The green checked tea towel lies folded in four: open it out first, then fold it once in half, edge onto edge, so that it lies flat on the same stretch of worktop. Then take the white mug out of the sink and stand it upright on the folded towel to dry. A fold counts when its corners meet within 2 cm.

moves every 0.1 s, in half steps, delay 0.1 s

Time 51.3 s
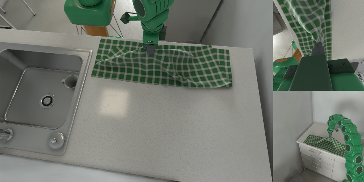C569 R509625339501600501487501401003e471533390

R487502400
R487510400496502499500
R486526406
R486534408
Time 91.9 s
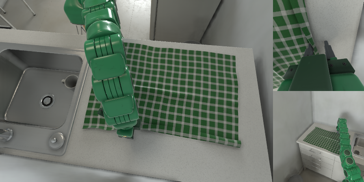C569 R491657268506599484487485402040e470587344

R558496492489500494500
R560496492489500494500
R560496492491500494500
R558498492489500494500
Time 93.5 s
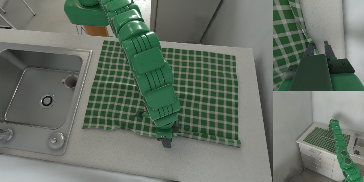C569 R526655259520589460482463409040e488594349

R551494489488506486500
R555494489488506486500
R554494491488506486500
R554494491488504486500
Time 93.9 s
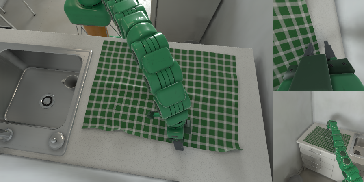C569 R538655256526584452474458413040e492597351

R554492491489504484500
R554496493489506484500
R554496493489506484500
R552496493489504484500
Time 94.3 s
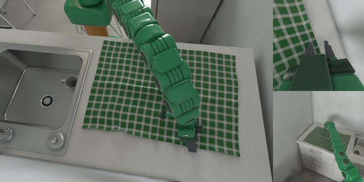C569 R551653254534575444465454418040e499601353

R550496495488504486500
R541498495490504488500
R523500498
hold
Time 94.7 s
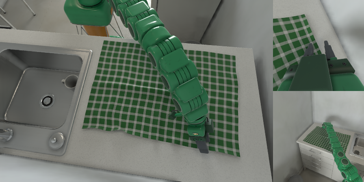C569 R559653253538569438459453422040e502604355

R500498498498500498500
hold
hold
R500502502
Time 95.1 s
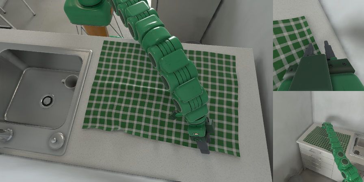C569 R559653253539568438459452422040e502605355

hold
R493494505504500503500
R482482511507500505500
R465470516511498506500
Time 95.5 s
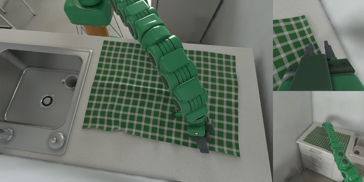C569 R558652254538570439459453421040e502604355

R446460521517496507500
R429462522524492504500
R423476521529486499500
R424490517530482493503
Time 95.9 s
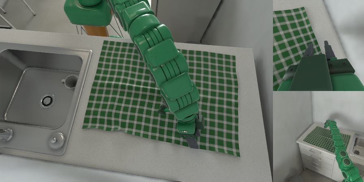C569 R546645258538578451464463414040e494591354

R428496514526480490500
R431500510526480490500
R435500511526480488500
R441508512522482490500
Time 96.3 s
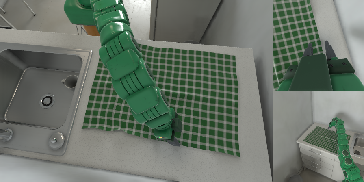C569 R530645261549583472475483405043e477591346

R449510511518484491500
R457512511514488492500
R460518509513490494500
R468516509509492495500
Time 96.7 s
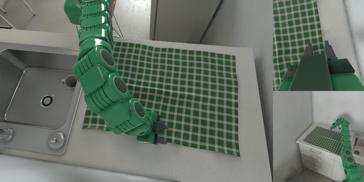C569 R520647264556582487483496401043e463600337

R466522506507494497500e471506493
R477522506e484480501
R487510504502498498500
hold
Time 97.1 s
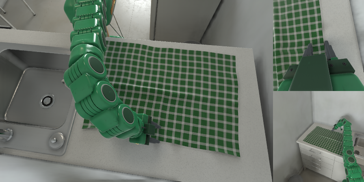C569 R514652265557582492487500401043e457600335

hold
hold
hold
R515506497499500494500
R532512493498500487500
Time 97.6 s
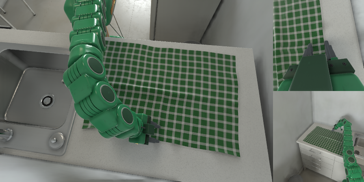C569 R514652265558581493487500401043e456600335

R540516491497500483500
R540516491497500481500
R525518494
R509518497
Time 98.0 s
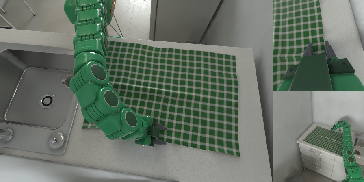C569 R522656263566574492487501401043e457606333

R500510498
hold
R500502500
hold
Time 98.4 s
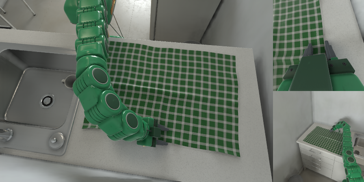C569 R523658263568573492487500401043e457608333

hold
R500504500
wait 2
R502504502498500500494
R501504506498500500487
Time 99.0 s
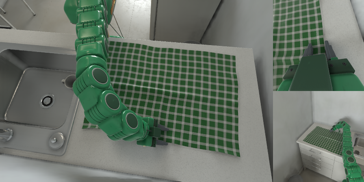C569 R523658263568573491487500401043e457608333

R502506511
R500506510500500502490
R502506511
R500506510502500502494
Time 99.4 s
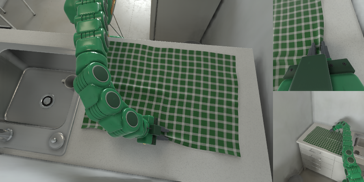C569 R524658264568572491487500401020e458603335

R500506510
R501504508500500502494
R502504511
R502506513
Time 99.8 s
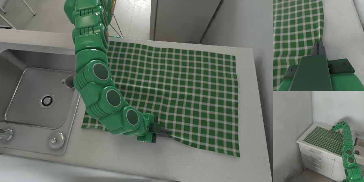C569 R524658266568573490487500401007e459599337

R502506513502500500495
R502504511
hold
hold
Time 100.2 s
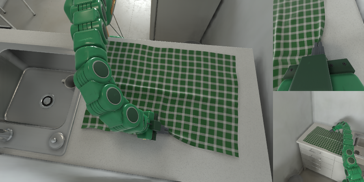C569 R524658268568573491486500401002e459596338

hold
R503484509
R505460519500500502500
R506436536501500506500
R505426550501498508500
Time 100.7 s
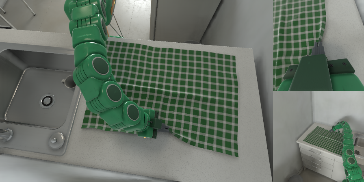C569 R524654270568573490486500401002e459591340

R507428562501498508500
R509440573503500509500e512420559
R510450579504500511500e517434566
R514462590504498511500e512434569
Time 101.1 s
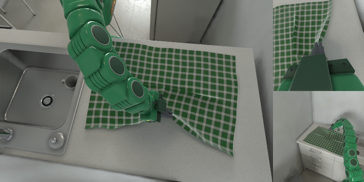C569 R526639283564576490486499401002e460571351

R516466592502498511500e503428563
R514476594504498513500
R513482596504500513500
R513486598504500513500
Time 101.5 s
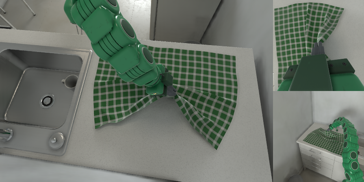C569 R530633303558581492487499401002e460556365

R515494598504498513500
R515502598504498511500
R515510598502500511500
R513514598502500513500
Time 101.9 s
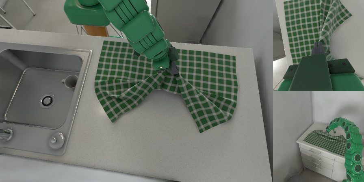C569 R533631324551586493487500401002e462545379

R513526596504498513500
R514530592504498511500
R514542590504500511500
R514552582502500511500
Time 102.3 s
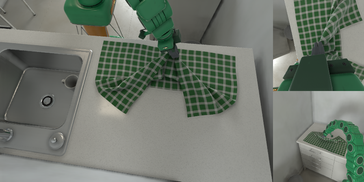C569 R536636345544590494487499401002e467539391

R510560567503500509500
R507562550503500507500
R504558535
R504550525
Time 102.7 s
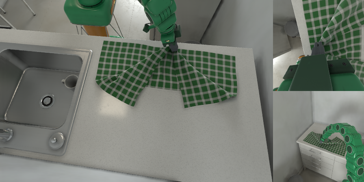C569 R538649360538592495487500401002e475542398

R502530513500500502500
hold
hold
hold
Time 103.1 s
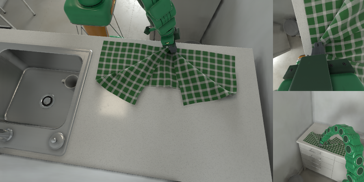C569 R539656363537593495487500401002e478545398

R500500500500500500513
hold
R500502500
hold
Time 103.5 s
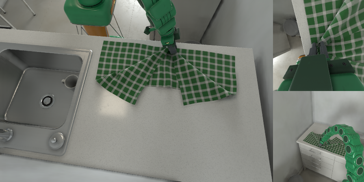C569 R539656363537593495487500401015e478545398

hold
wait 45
R500498502500500500511
hold
hold
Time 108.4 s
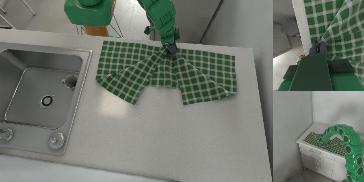C569 R539656363537593495487500401023e478545398

hold
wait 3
R496482499e499488508
R490460500e489474516
R479442490500492502500e478464512
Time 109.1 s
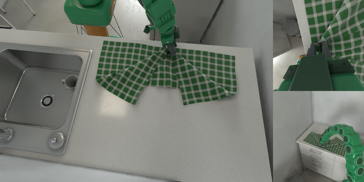C569 R538653363537593495487500401026e477544399

R468434476497484506504
R460450460496476509500
R457476448496468511500
R457496446496464513500
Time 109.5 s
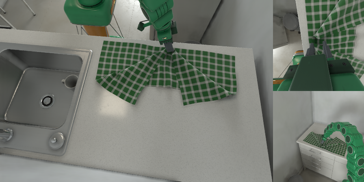C569 R531642357533594498501497400030e472537399

R457498446494464513504
R457500446494466513500
R459502446494466513503
R461498446494466513500
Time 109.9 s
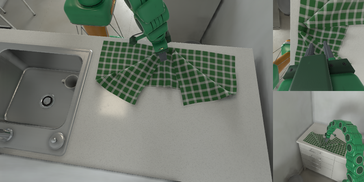C569 R521642345524597502528495404037e469540390

R460498448494466513500
R459500446494466513500
R459502446493464515505
R459500446494466513500
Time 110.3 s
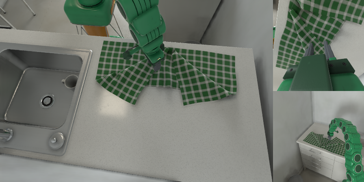C569 R512642334514599503552496415042e469543382

R459500446494466513500
R457508446494464513500
R457516444494464511500
R459530444497464508500
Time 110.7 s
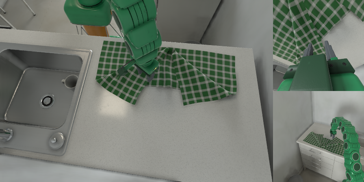C569 R503643322504600502574498432042e470547375

R461540444497466506503
R468542452500470502500
R476540465500478500500
R487526481500488500500
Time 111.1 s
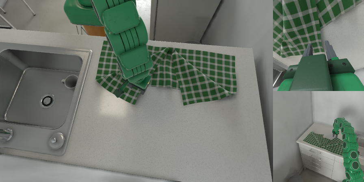C569 R495652311501600503588500452045e468555366

R495510495
hold
hold
R494514499498498500500
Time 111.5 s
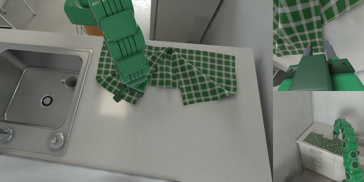C569 R494654309501600503589500455045e468558364

R490530500498496500500
R492530501500496500500
R498522500
R500512500
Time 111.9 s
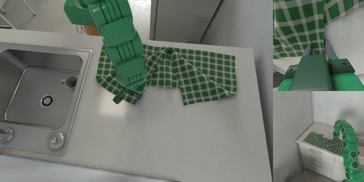C569 R492659309501600502590500457045e467560363

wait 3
R500504500
hold
hold
R497504504500500500492
R493504505500500500485
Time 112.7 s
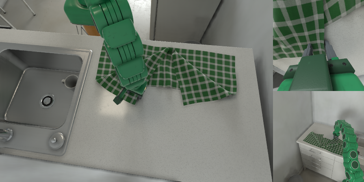C569 R492660309501600502590500457045e467561363

R491504505
R493504503500500498490
R491504505500500498490
R491504505500500498492
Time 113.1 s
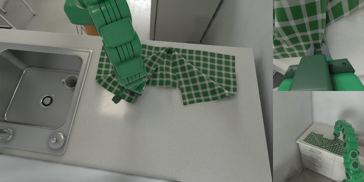C569 R491660310500600502590500457022e466560364

R491504503
R493504503500500500494
R493504505
R493504505500500500495
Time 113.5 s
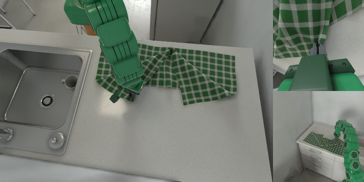C569 R489660311501600502590500457007e464559364

R491504505
R493504505
R495504503
hold
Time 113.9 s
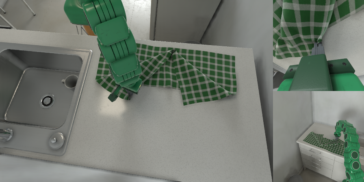C569 R488660312501600502590500457002e463559365

hold
hold
R499484504500502500500
R496460509500506500500
R493434519498512498500
